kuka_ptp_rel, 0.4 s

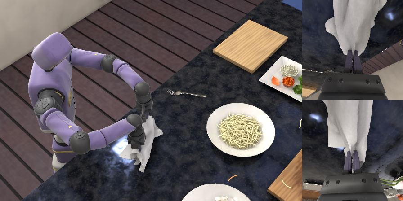R joints 107 56 -111 95 -83 80 -42, 384 -240 71, 0 -1 -100, 98 -19 0, 3. L joints 90 -8 -85 49 83 -92 -45, 419 -68 71, 0 0 -100, -98 19 0, 3. Torso joints 400. Camera 503 -1168 1440, -3 66 -75, 100 -3 -6

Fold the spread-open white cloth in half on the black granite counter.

R: PTP_REL {A1 3.29, A2 0.71, A3 1.73, A4 -0.66, A5 2.43, A6 5.12, A7 -2.91}
R: GRIP(2.1)
L: PTP_REL {A1 2.97, A2 -0.09, A3 2.38, A4 1.42, A5 1.69, A6 -3.92, A7 3.01}
L: GRIP(0.0)
